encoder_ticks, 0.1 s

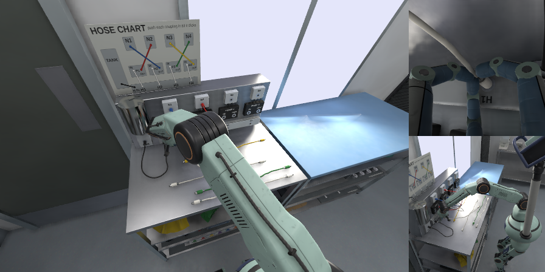R joints -23 55 66 -43 46 16, 671 178 45, 41 -31 -86, 78 60 15, 6, tips 0 -13 132, 14 -1 132, -5 -4 132. Torso joints 291. Base. Head -15 45. Camera 46 188 696, 69 -18 -70, -26 -97 0
1781,2672,2795,1559,2566,2235,6,0,-13,132,14,-1,132,-5,-4,132,291,0,0,2048,1877,2559

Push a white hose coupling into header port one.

1781,2678,2784,1567,2570,2226,0,0,-7,129,4,0,127,1,-1,127,291,0,0,2048,1876,2559
